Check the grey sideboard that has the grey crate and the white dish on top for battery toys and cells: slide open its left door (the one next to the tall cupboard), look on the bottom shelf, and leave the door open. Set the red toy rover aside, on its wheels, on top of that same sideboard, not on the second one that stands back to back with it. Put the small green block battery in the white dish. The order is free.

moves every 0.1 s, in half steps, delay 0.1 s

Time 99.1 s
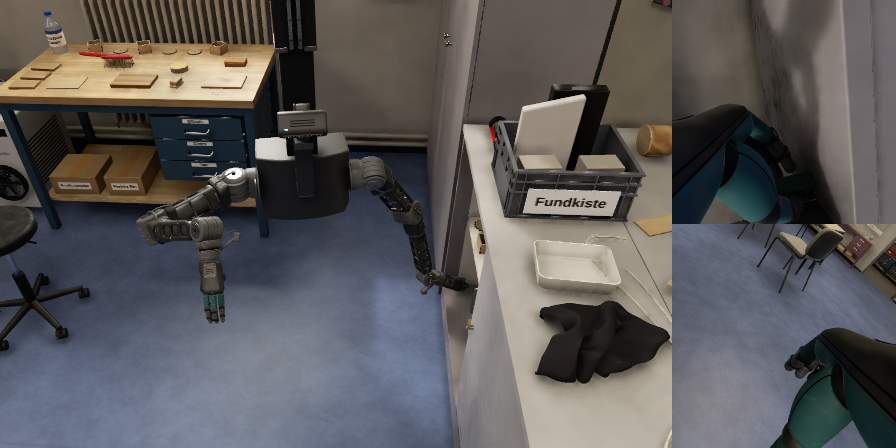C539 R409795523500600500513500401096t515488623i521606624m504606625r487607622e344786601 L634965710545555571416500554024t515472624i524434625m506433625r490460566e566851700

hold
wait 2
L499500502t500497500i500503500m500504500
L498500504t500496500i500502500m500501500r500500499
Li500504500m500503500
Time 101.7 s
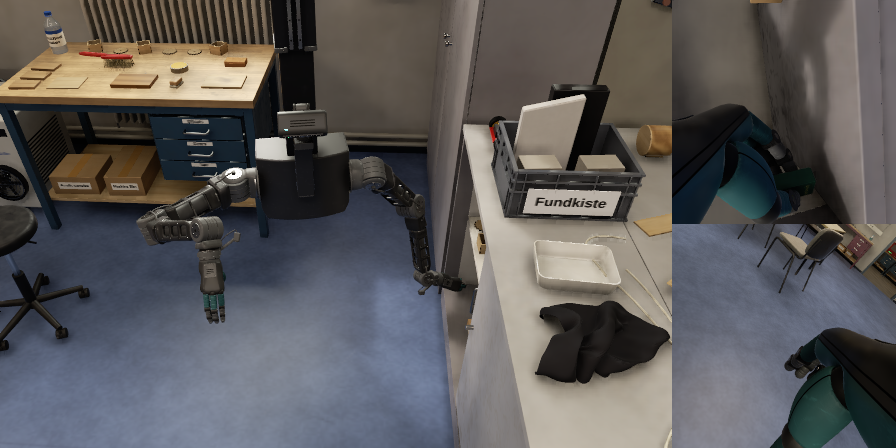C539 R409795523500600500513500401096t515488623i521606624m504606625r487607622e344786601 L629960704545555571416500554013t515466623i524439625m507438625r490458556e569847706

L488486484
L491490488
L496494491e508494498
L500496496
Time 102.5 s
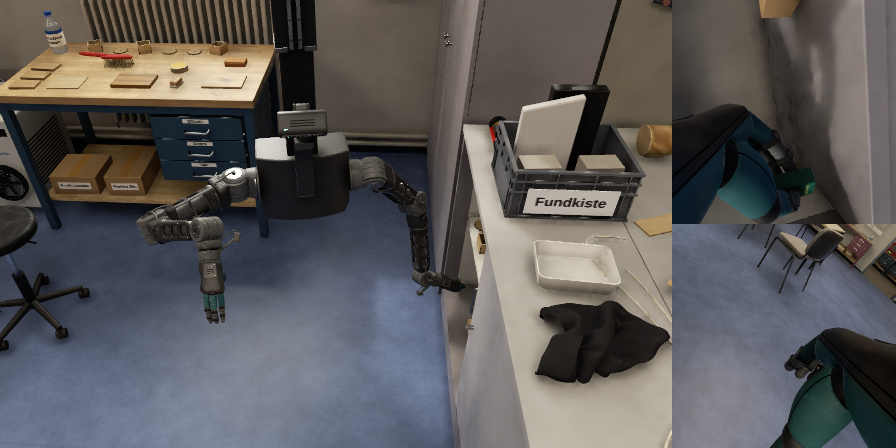C539 R409795523500600500513500401096t515488623i521606624m504606625r487607622e344786601 L627957701545555571415500553013t515466623i524439625m507438625r490458556e571844707

L497498494497498501500
L493494487495496502500
L487484479487492502500
L479476472483488502500
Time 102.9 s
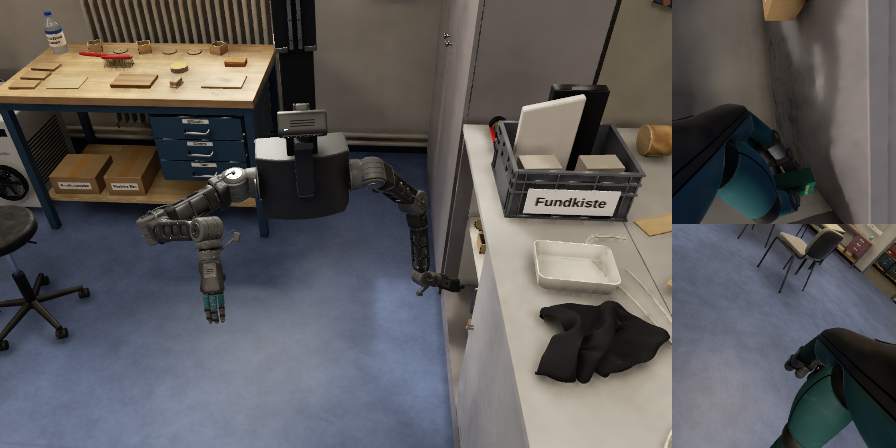C539 R409795523500600500513500401096t515488623i521606624m504606625r487607622e344786601 L626956699543557570414501551013t515466623i524439625m507438625r490458556e571843708

L473472467480486503500
L468470462477484504500
L469468458475482504500
L471466454475482504500t502486496m499508497r500499500
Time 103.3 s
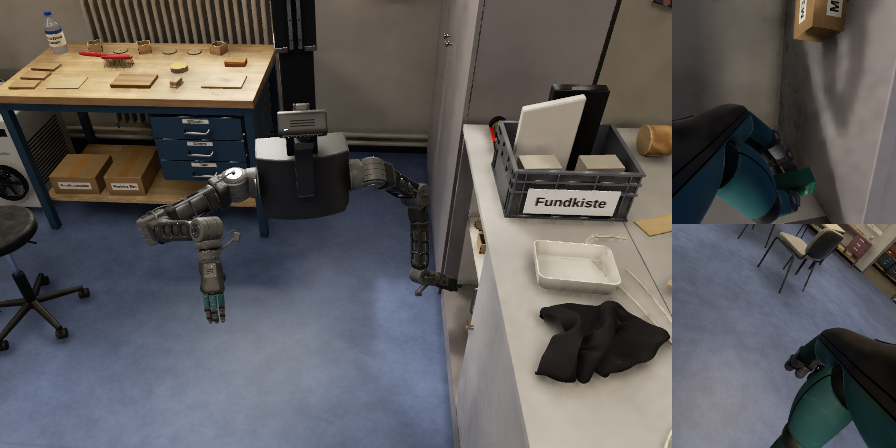C539 R409795523500600500513500401096t515488623i521606624m504606625r487607622e344786601 L619951692534569564409506541013t515466623i524439625m507438625r490458556e574838712

L471468452477482505500
L471468452477482504500
L471470454476482503500
L468470459475482504500e501486514
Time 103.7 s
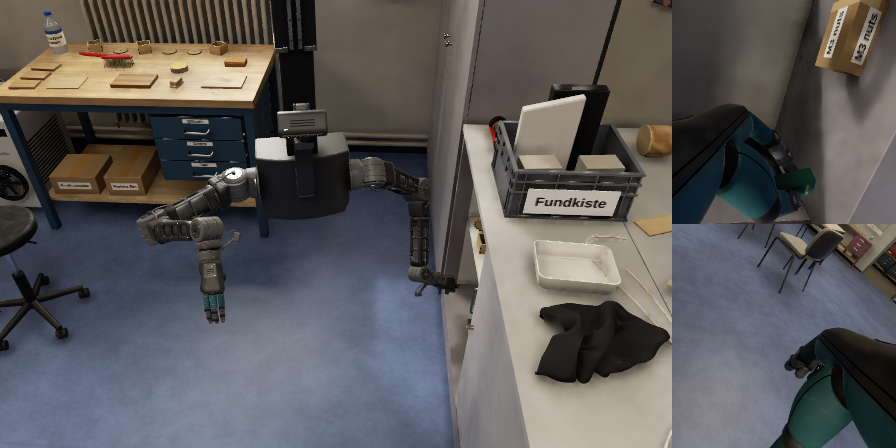C539 R409795523500600500513500401096t515488623i521606624m504606625r487607622e344786601 L613944681524580555404510527013t516467624i524439625m506438625r490457556e575834716

L467472461477482505500
L469472460477482505500
L468472459475482504500
L467470461476482503500
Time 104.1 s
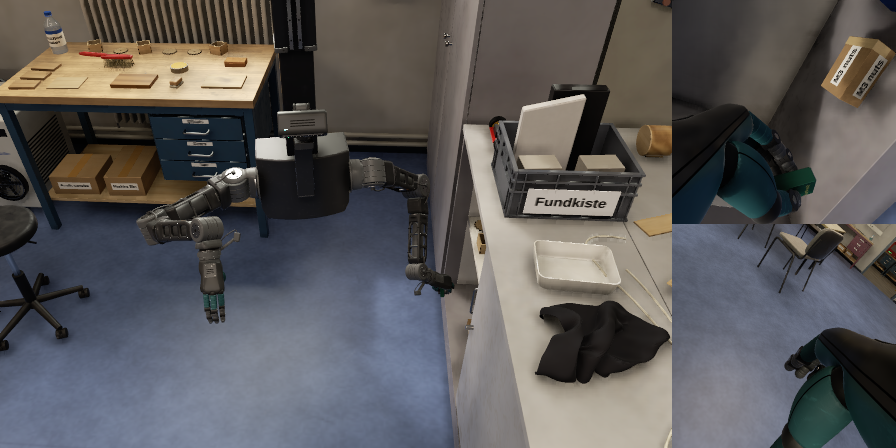C539 R409795523500600500513500401096t515488623i521606624m504606625r487607622e344786601 L606938672514590542401509512013t516467624i524439625m506438625r490457556e574832719

L466468463476482503500
L466468463475482504500
L468470459475482504500e486500513
L469472458475482504500
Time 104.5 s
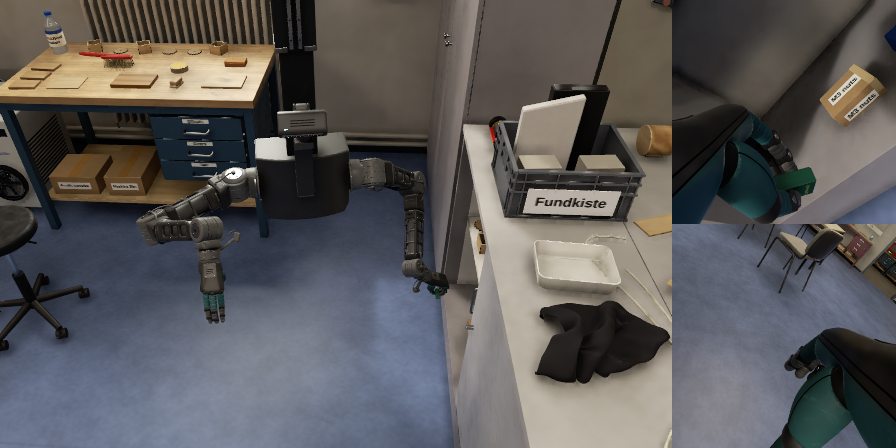C539 R409795523500600500513500401096t515488623i521606624m504606625r487607622e344786601 L598932664507596526400508497013t516467624i524439625m506438625r490457556e571832723

L467472457477482505500
L466472458477484505500
L470474463477486504500
L475478470480486503500
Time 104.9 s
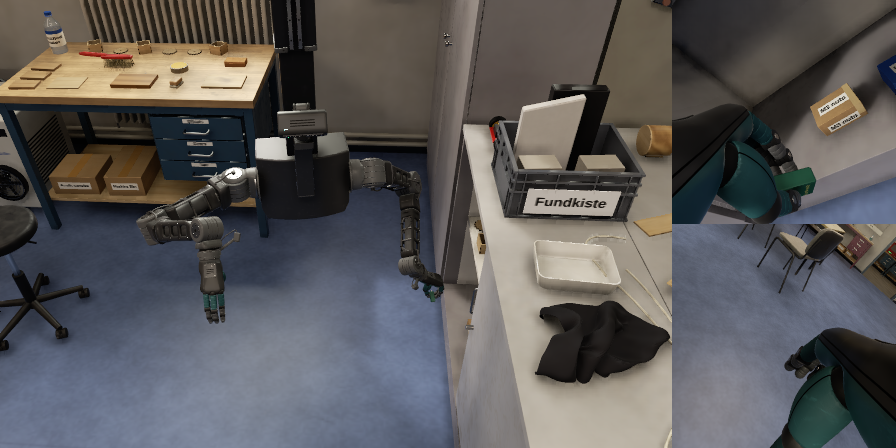C539 R409795523500600500513500401096t515488623i521606624m504606625r487607622e344786601 L591926654501600509401502484013t516467624i524439625m506438625r490457556e567833725

L484486480487490502500
L489492487493494501500
L494494494496498500500
hold
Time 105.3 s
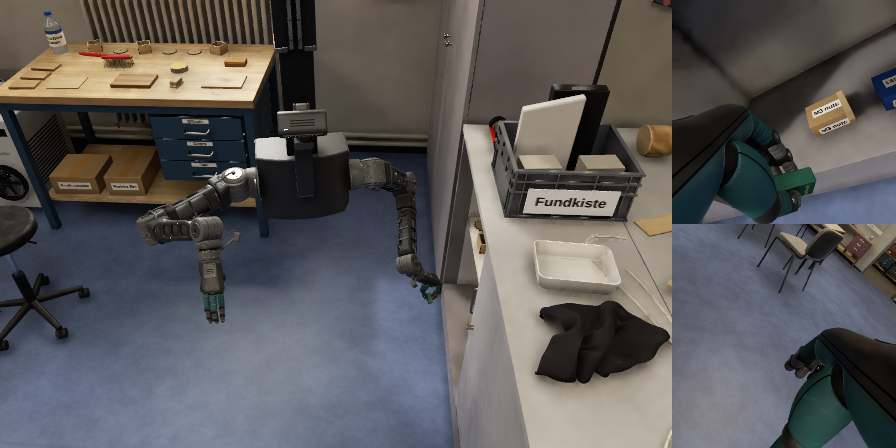C539 R409795523500600500513500401096t515488623i521606624m504606625r487607622e344786601 L587923650500600500403500478013t516467624i524439625m506438625r490457556e563835726

hold
hold
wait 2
R500498500
R500494500 L500494500e506492497
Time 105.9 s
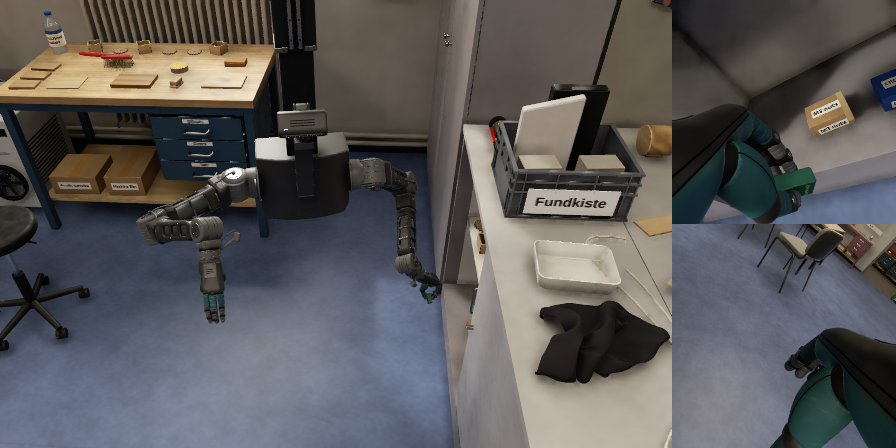C539 R409795523500600500513500401096t515488623i521606624m504606625r487607622e344786601 L587923650500600500403500478013t516467624i524439625m506438625r490457556e563835727

R500488500e500486500 L500488500e506484497
R500480500e500480500 L501480498e503478499
R500474500e500474500 L501474498e500474500
R500468500e500466500 L500466500e500468500
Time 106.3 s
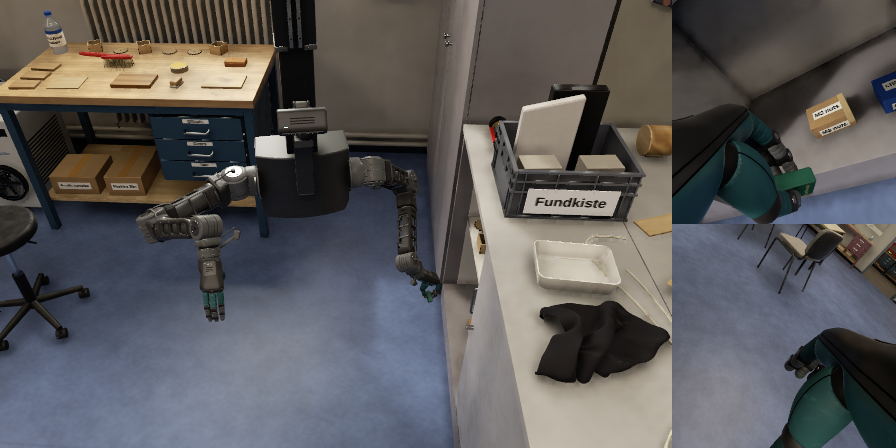C539 R409792523500600500513500401096t515488623i521606624m504606625r487607622e344784601 L587921650500600500403500478013t516467624i524439625m506438625r490457556e564832726

R500462500e500460500 L499462502e500462500
R500456500e500458500 L500456500e500458500
R500450500e501456498 L500450500e499454502
R500448500e501454498 L500446500e501452503
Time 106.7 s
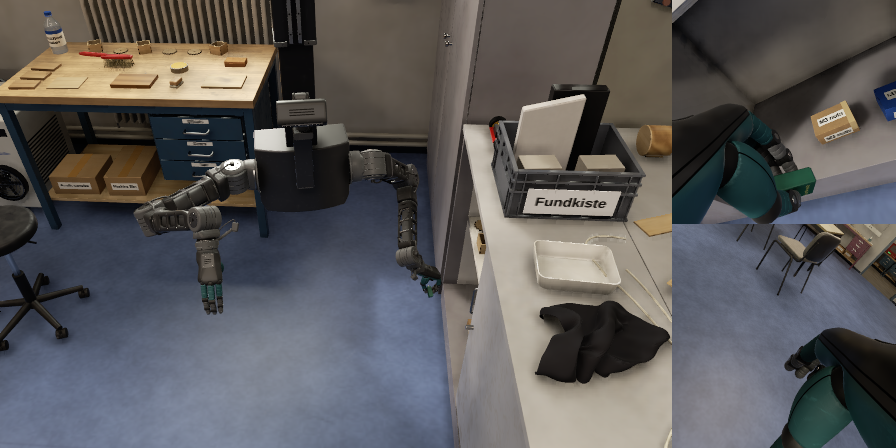C539 R409784523500600500513500401096t515488623i521606624m504606625r487607622e344776601 L587913650500600500403500478013t516467624i524439625m506438625r490457556e564824727

R500450500e501454498 L500450500t500485495e501454503
R500456500e500456500 L502456501e500458500
R500460500e500458500 L500460500e500460500
R500460500e500460500 L500460500e500460500
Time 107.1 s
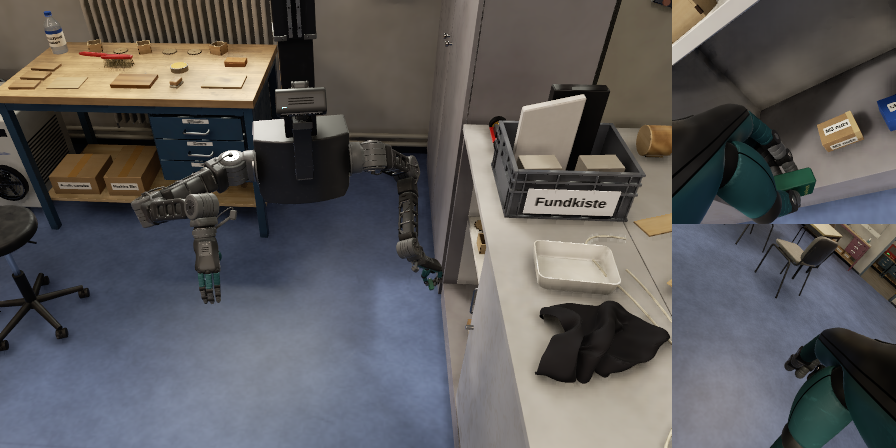C539 R409774523500600500513500401096t515488623i521606624m504606625r487607622e344766601 L587902650500600500403500478013t515467624i524439625m506438625r490457556e564815727

R500462500e500462500 L501460498e501460498
R500460500e500460500 L501460498e500460500
R500460500e500460500 L500460500e500460500
R500460500e500460500 L500460500e500460500
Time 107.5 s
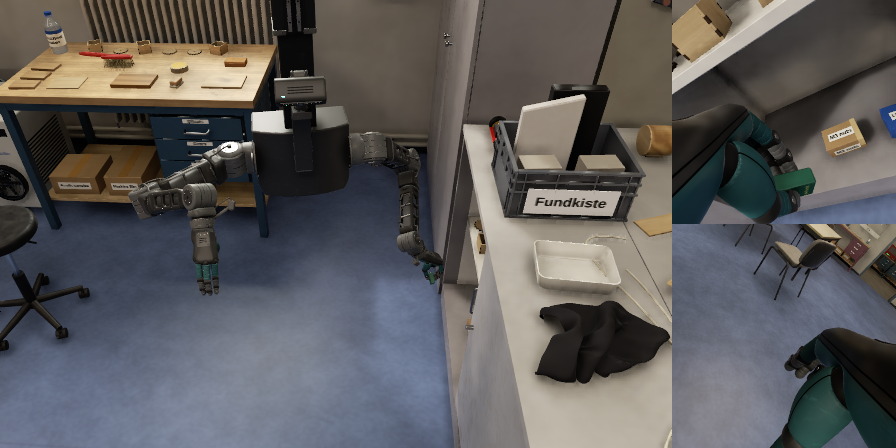C539 R409765523500600500513500401096t515488623i521606624m504606625r487607622e344758601 L587894650500600500403500478013t515467624i524439625m506438625r490457556e564806727

R500460500e500460500 L500458500e500458500
R500458500e500458500 L500458500e500458500
R500458500e500458500 L500458500e500458500
R500460500e500458500 L500460500e498460499
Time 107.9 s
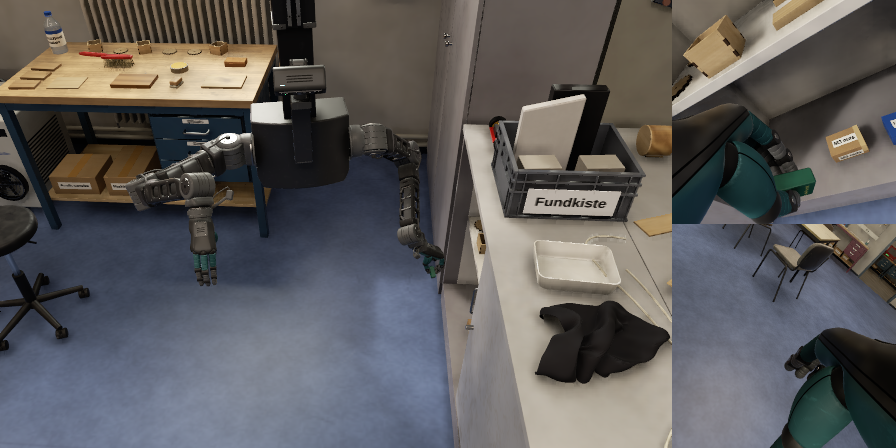C539 R409757523500600500513500401096t515488623i521606624m504606625r487607622e344749601 L587885650500600500403500478013t515467624i524439625m506438625r490457556e564798727

R500458500e500458500 L500456500e500458500
R500458500e500458500 L500456500e500458500
R500458500e500458500 L500458500e500458500
R500458500e500458500 L500460500e500458500
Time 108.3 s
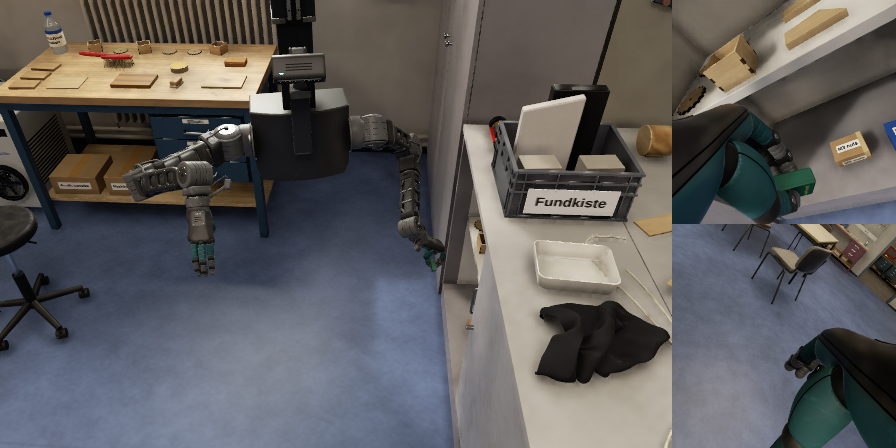C539 R409748523500600500513500401096t515488623i521606624m504606625r487607622e344740601 L587876650500600500403500478013t515467624i524439625m506438625r490457556e564789727

R500460500e500458500 L500460500e500458500
R500460500e500458500 L500460500e500458500
R500456500e500458500 L500456500e500458500
R500456500e500458500 L500456500e500458500
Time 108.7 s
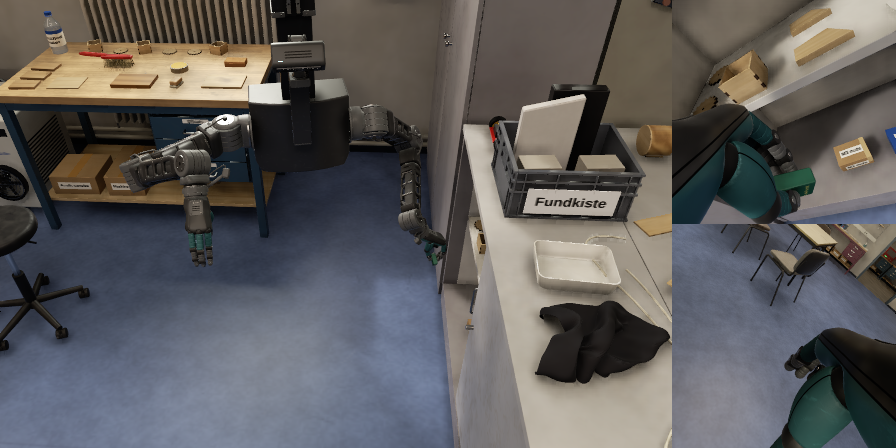C539 R409739523500600500513500401096t515488623i521606624m504606625r487607622e344731601 L587867650500600500402500478013t515467624i524439625m506438625r490457556e564780727

R500458500e500458500 L500458500e500458500
R500462500e500458500 L500460500e501460498
R500462500e500460500 L500462500e500460500
R500458500e500460500 L500458500e500460500
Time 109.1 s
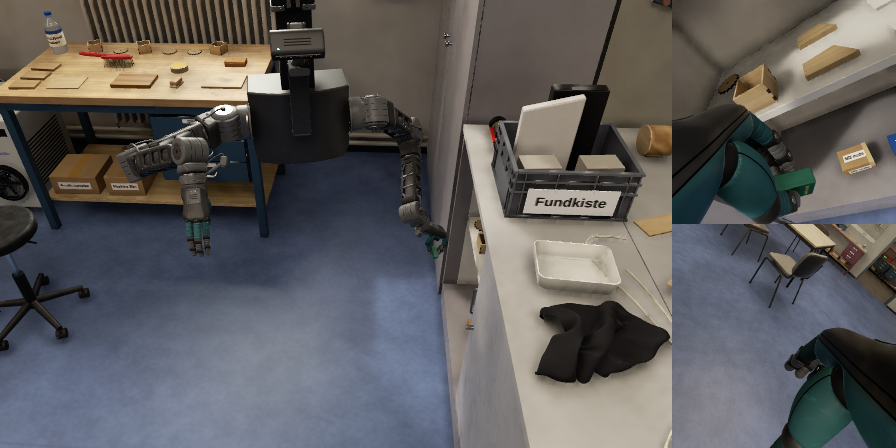C539 R409730523500600500513500401096t515488623i521606624m504606625r487607622e344722601 L587858650500600500403500478013t515467624i524439625m506438625r490457556e564771727

R502458501e500460500 L500458500e500460500
R500462500e500460500 L500462500e500460500
R500462500e500460500 L500462500e498460499
R500456500e500458500 L500456500e500458500
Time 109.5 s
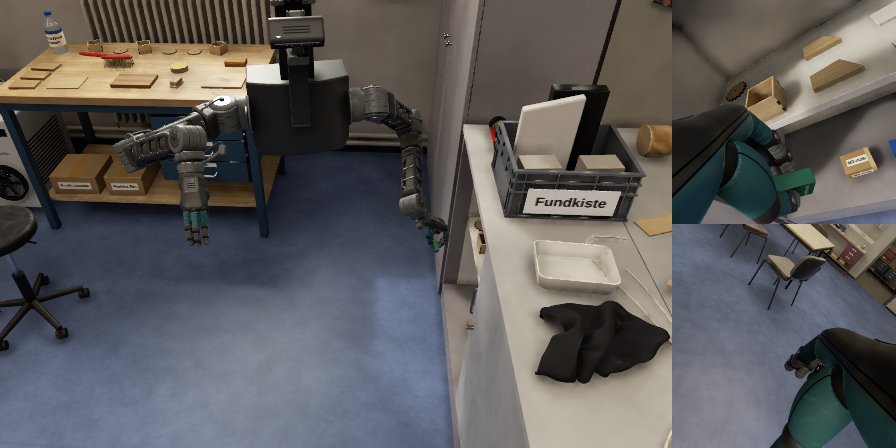C539 R409722523500600500513500401096t515488623i521606624m504606625r487607622e344714601 L587850650500600500403500478013t515467624i524439625m506438625r490457556e564763727

R500456500e500458500 L500456500e500458500
R500460500e500458500 L502460501t502486495e500458500
R500462500e500458500 L500460500e501458498
R500458500e500458500 L500456500e500458500
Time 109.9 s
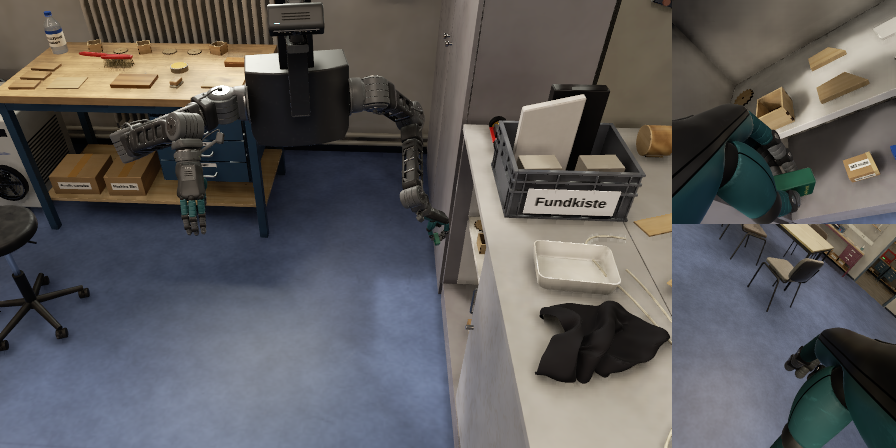C539 R409713523500600500513500401096t515488623i521606624m504606625r487607622e344705601 L587841650500600500403500478013t515467624i524439625m506438625r490457556e564754727

R500456500e500458500 L500456500e500458500
R500458500e500458500 L500460500e500460500
R500462500e500460500 L500462500e501460498
R500462500e499460502 L500462500e499460497
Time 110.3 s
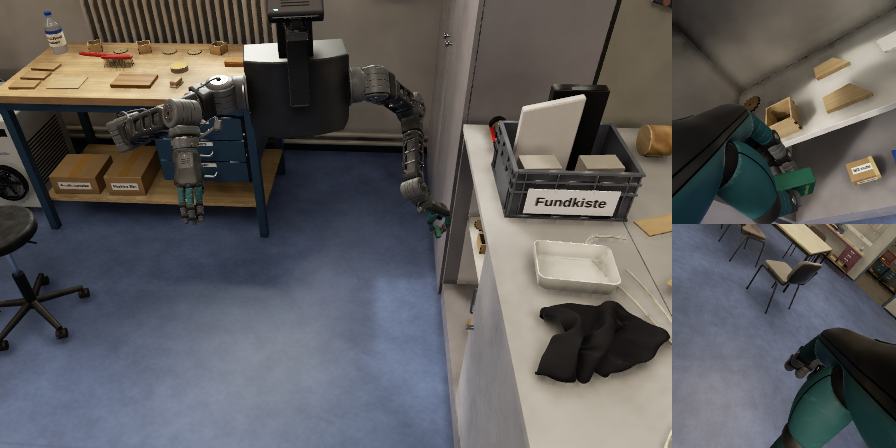C539 R409704523500600500513500401096t515488623i521606624m504606625r487607622e344696601 L587832650500600500403500478013t516467624i524439625m506438625r490457556e564745727

R500466500e499460502 L500464500e499460497
R500472500e498466504 L500472500e499466497
R500480500e499476502 L500478500e499476497
R500484500e500484500 L500484500e500484500
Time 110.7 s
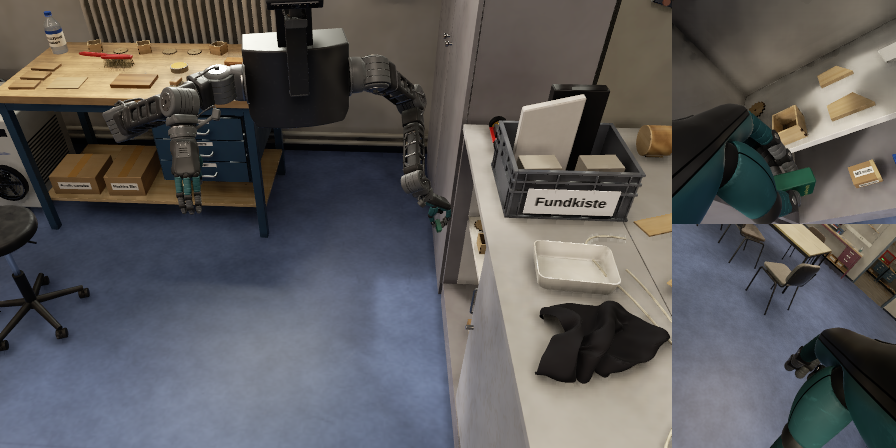C539 R409697523500600500513500401096t515488623i521606624m504606625r487607622e344688601 L587825650500600500402500478013t516467624i524439625m506438625r490457556e564737726

hold
hold
R500498500
hold
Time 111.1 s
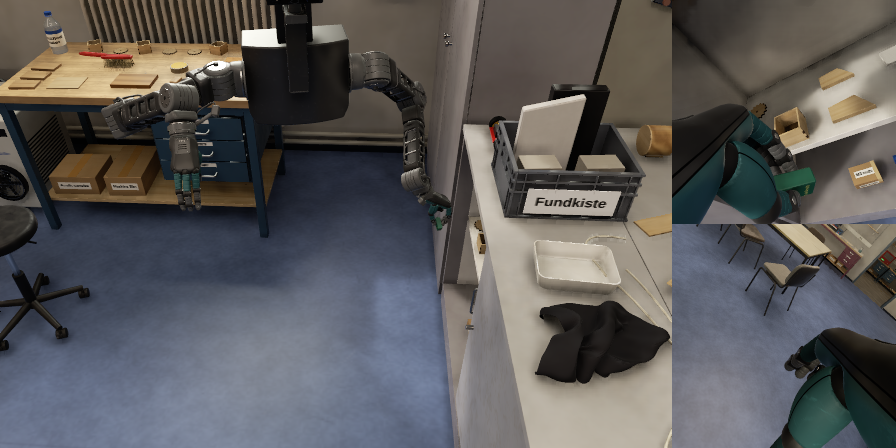C539 R409695523500600500513500401096t515488623i521606624m504606625r487607622e344686601 L587824650500600500403500478013t516467624i524439625m506438625r490457556e563735726

hold
hold
B500501497
B500501489
B500500478
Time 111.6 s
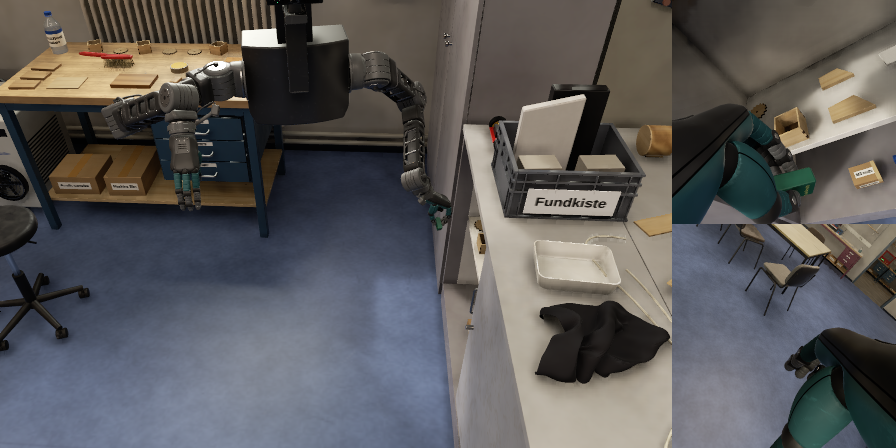C539 R409695523500600500513500401096t515488623i521606624m504606625r487607622e344686602 L587823649500600500402500478013t516467624i524439625m506438625r490457556e564735726

B500500466
B500500456
B500500446
B500500438
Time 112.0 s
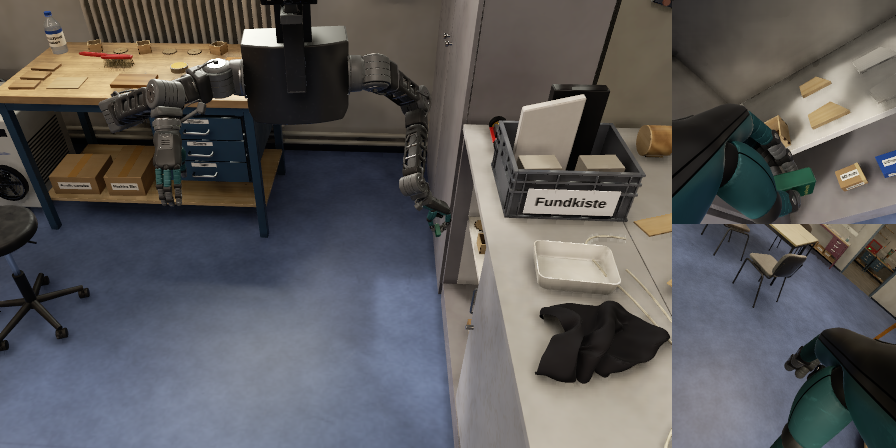C539 R395695529500600500503500400096t515488623i521606624m504606625r487607622e338686613 L584823638500600500401500487013t516467624i524439625m506438625r490457556e568735717

B500500431
B500500426
B500500421
B500500419
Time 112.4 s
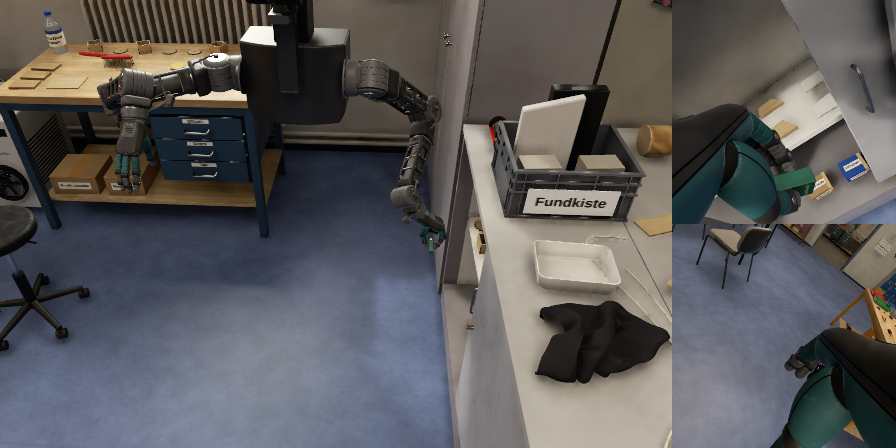C539 R368695545500600500484500401096t515488623i521606624m504606625r487607622e328686638 L575823615500600500400500507013t516467624i524439625m506438625r490457556e574735695

B500500419
B500500420
B500500422
B500500426
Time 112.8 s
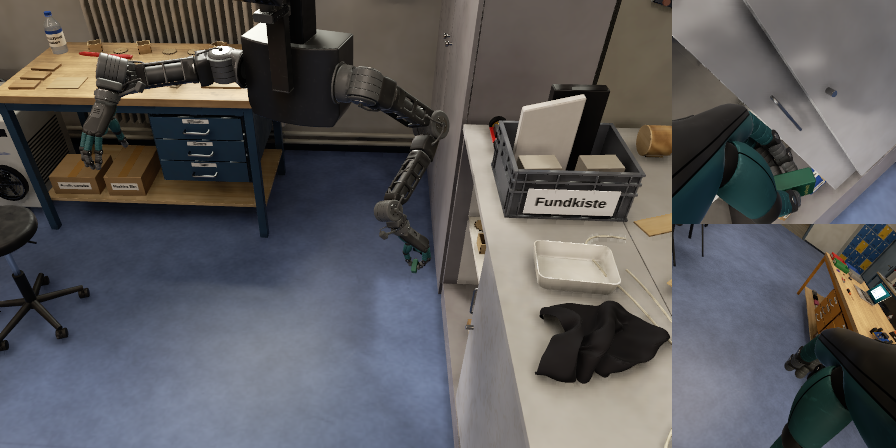C539 R339695571500600500461500408096t515488623i521606624m504606625r487607622e322686671 L557823590500600500405500530013t516467624i524439625m506438625r490457556e575735668

B500500433
B500500440
B500500448
B500500458
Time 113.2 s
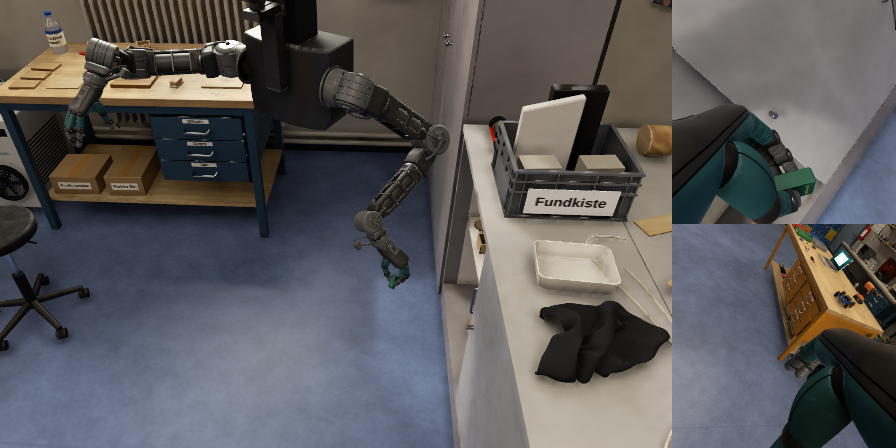C539 R321695598500600500443500418096t515488623i521606624m504606625r487607622e324686700 L538823573500600500413500549013t516467624i524439625m506438625r490457556e571735646

B500500469
B500500480
B500500491
hold
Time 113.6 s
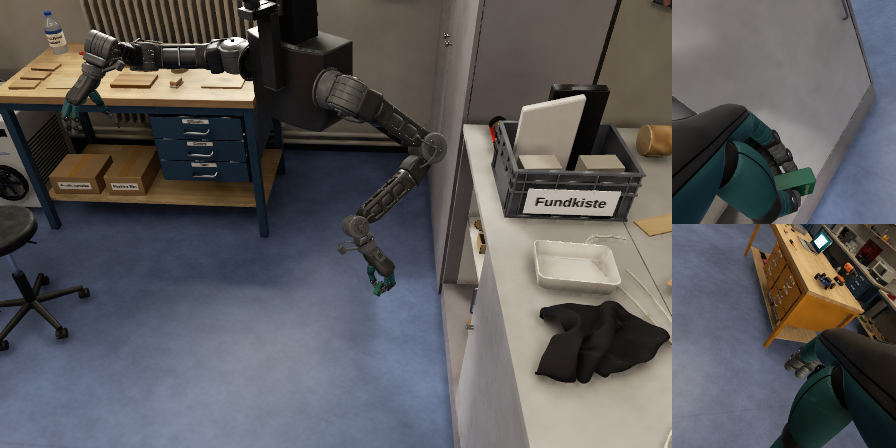C539 R314695612500600500435500424096t515488623i521606624m504606625r487607622e327686713 L527823566500600500418500557013t516467624i524439625m506438625r490457556e568735635

hold
L504494497500498500500 B500500500
L508484493497496501500
L520468488495492502500t500486496m500508496
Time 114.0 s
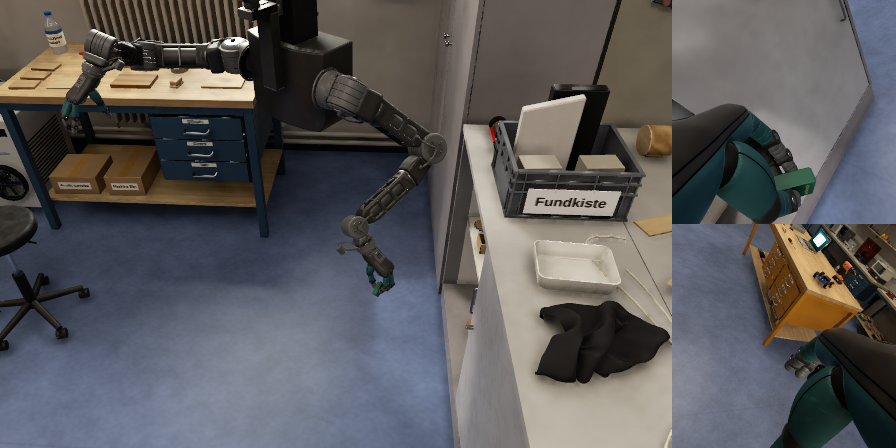C539 R313695613500600500435500424096t515488623i521606624m504606625r487607622e327686714 L527823566500600500418500557013t516467624i524439625m506438625r490457556e568735635

L529454484495486502500
L537442479492482502500e514478512
L540436477490482501500e516474513
L542434473490482501500
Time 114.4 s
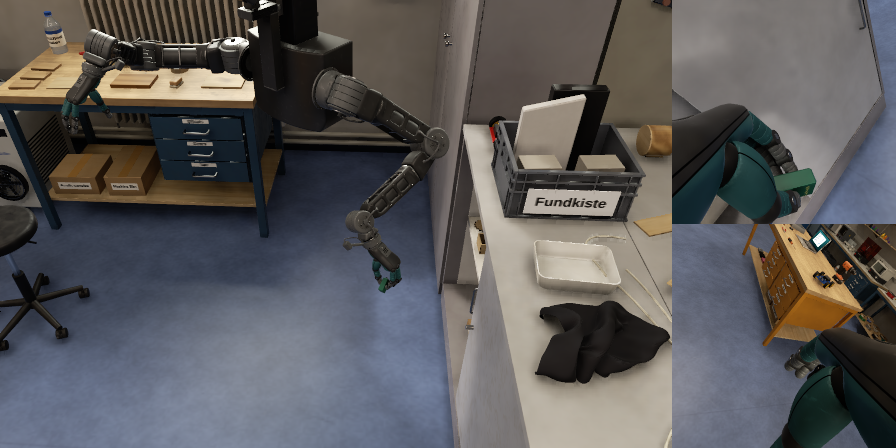C539 R313695613500600500435500424096t515488623i521606624m504606625r487607622e327686714 L532814562498600496413501549013t515467624i524440625m507439624r490457556e570731638

L541434472492482502500e498496529
L541432470492480502500e480518541
L541432470490480501500e465534547
L542432473490480501500e457542540
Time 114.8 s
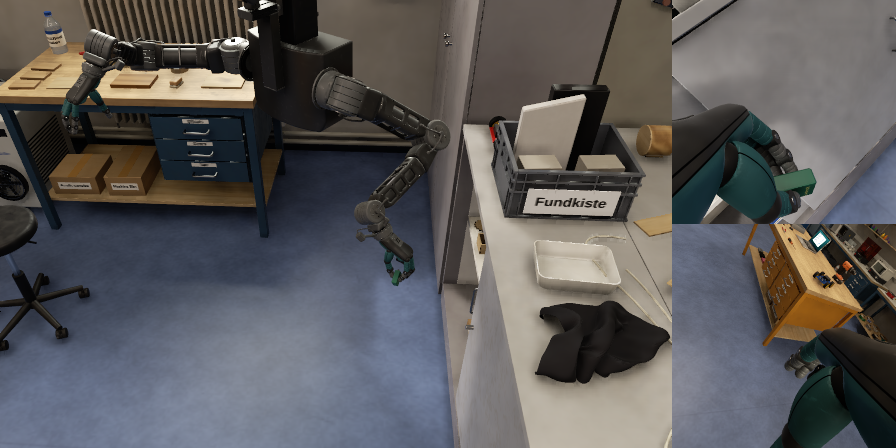C539 R313695613500600500435500424096t515488623i521606624m504606625r487607622e327686714 L541800556498599489407502537013t515467624i524440625m507439624r490457556e570730644

L545432477490480501500e468532526
L545430477490480501500
L543428476490482501500t502485495m499507497
L543430476490482501500
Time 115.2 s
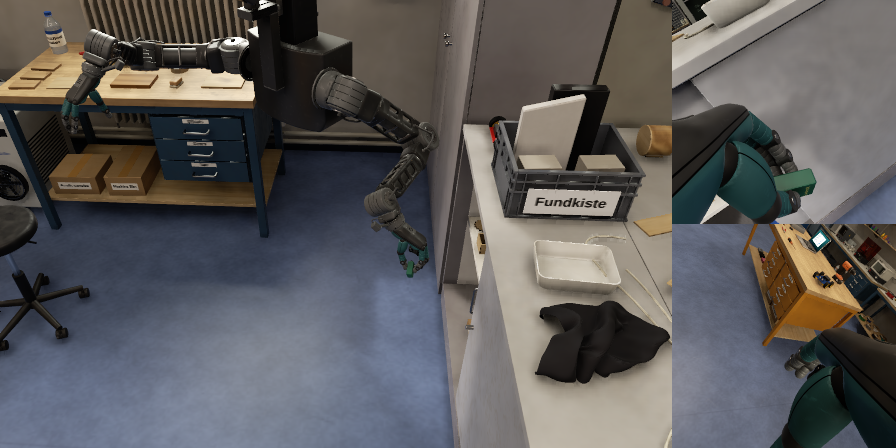C539 R313695613500600500435500424096t515488623i521606624m504606625r487607622e327686714 L550785550498598482403502523013t515467624i524440625m507439624r490457556e563736649

L545432477490480501500e503502481
L544434474490480501500e506502473
L543434471490480501500e504504468
L541432470492480502500e505506462
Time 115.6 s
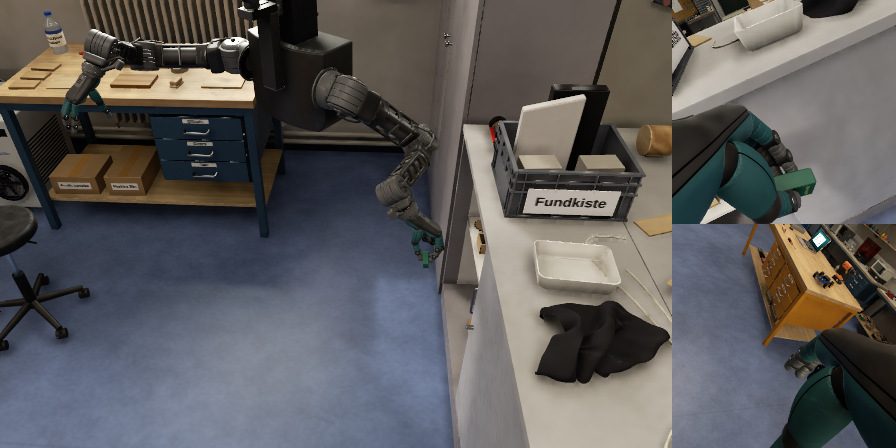C539 R313695613500600500435500424096t515488623i521606624m504606625r487607622e327686714 L560771545500597475400502509013t515467624i524440625m507439624r490457556e563737646

L541430472492480502500e507504458
L541432470490482501500e508502456
L543434471490482501500e515488456
L542436473490480501500e518484455
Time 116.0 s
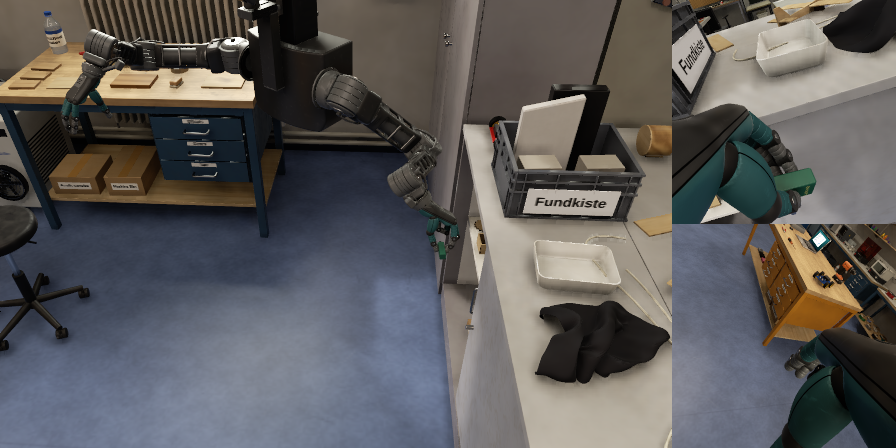C539 R313695613500600500435500424096t515488623i521606624m504606625r487607622e327686714 L568756539502595468400500495013t515467624i524440625m507439624r490457556e564738637

L544436474490480501500e513486455
L545442477490480501500e508490456
L548446479492480502500e509490459
L556458476492480502500e507490463
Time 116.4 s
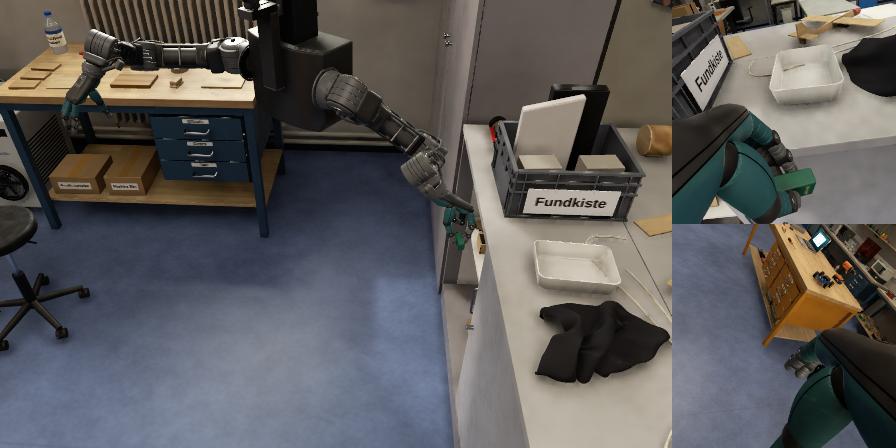C539 R313695613500600500435500424096t515488623i521606624m504606625r487607622e327686714 L578743533505592462402497480013t515467624i524440625m507439624r490457556e567735628

L566470472490480501500e505490466
L572484473490480501500e503492474
L576496478490480501500e503494479
L578500474490480501500e504492477
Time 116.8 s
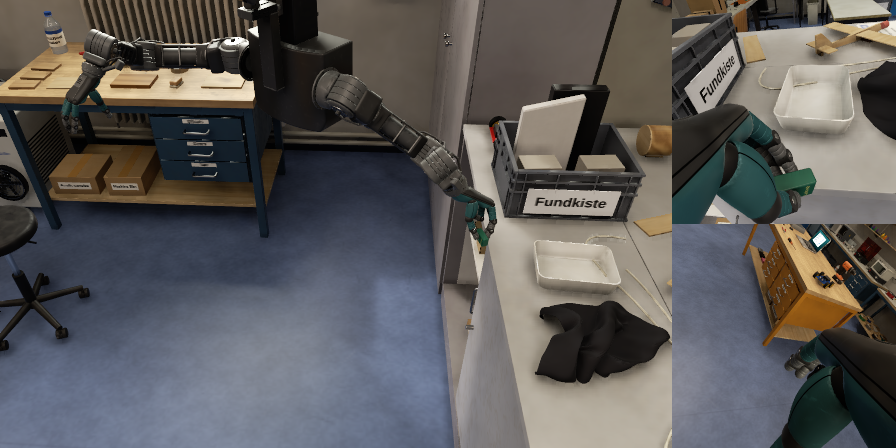C539 R313695613500600500435500424096t515488623i521606624m504606625r487607622e327686714 L591736527509590457406493467013t515467624i524440625m507439624r490457556e568733620

L577504472490480501500e501492473
L569502474490482501500e501490473
L558502482491484500500e501492478
L542500486493488501500e502492483
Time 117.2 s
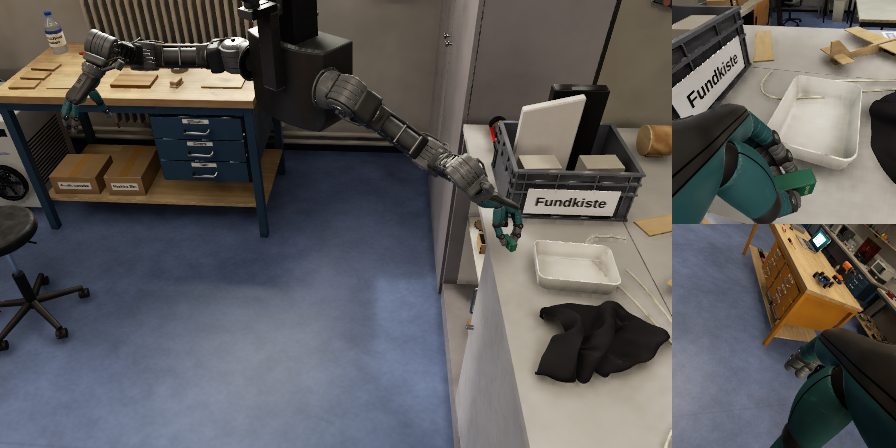C539 R313695613500600500435500424096t515488623i521606624m504606625r487607622e327686714 L607736522513587453412489454013t515467624i524440625m507439624r490457556e569731615

L525500491
L512498495498498499500
hold
hold
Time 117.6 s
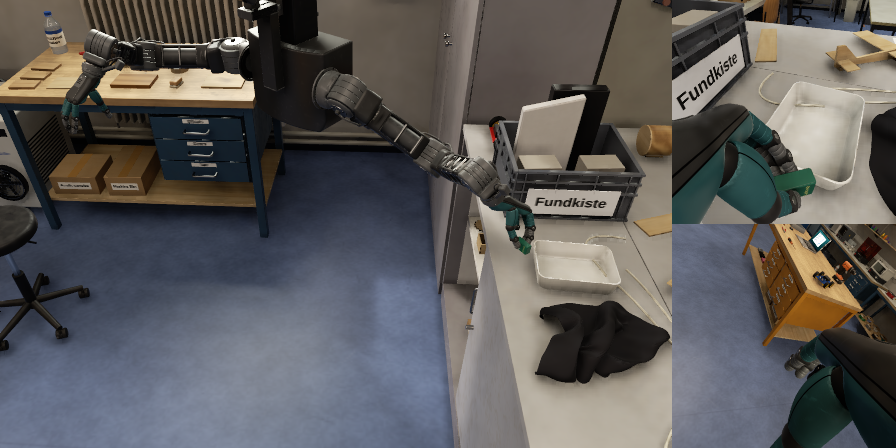C539 R313695613500600500435500424096t515488623i521606624m504606625r487607622e327686714 L614736519516586451414487450013t515467624i524440625m507439624r490457556e569730612

hold
hold
L507500499
L515500497
L529502493
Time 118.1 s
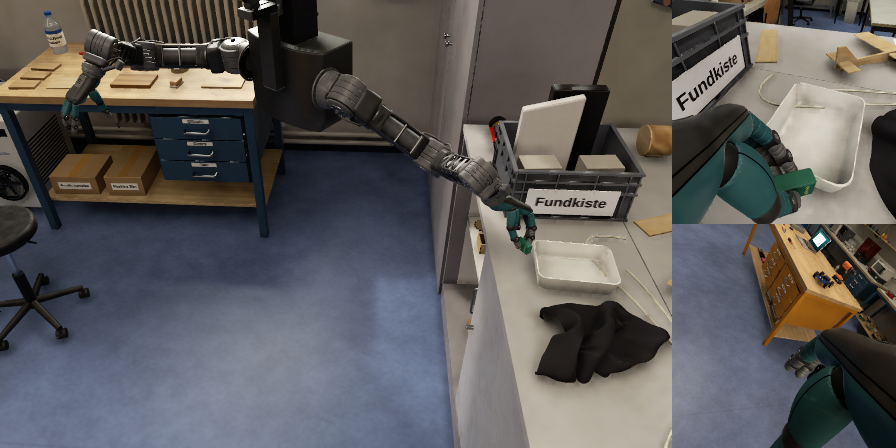C539 R313695613500600500435500424096t515488623i521606624m504606625r487607622e327686714 L615736519516586451415487450013t515467624i524440625m507439624r490457556e569730612

L542504491
L554504489500498500500
L561502488
L561502485
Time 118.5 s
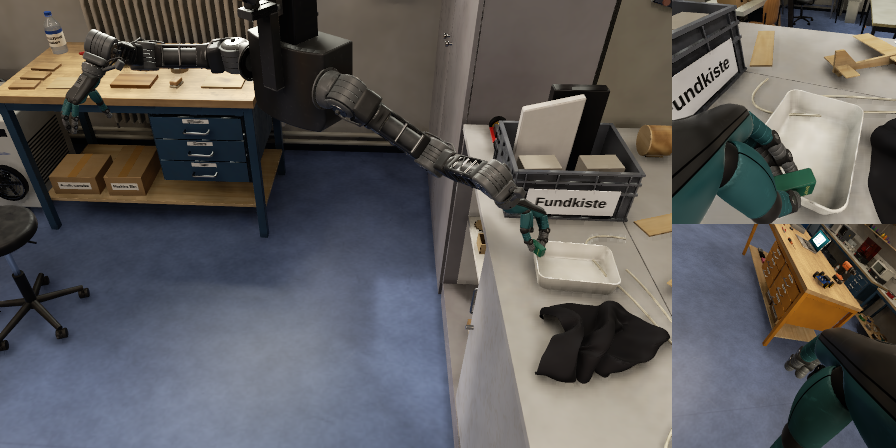C539 R313695613500600500435500424096t515488623i521606624m504606625r487607622e327686714 L624737517516586451415487449013t515467624i524440625m507439624r490457556e570728609

L559502484e509474480
L559504484e510472478
L560504487e508472477
L556504490
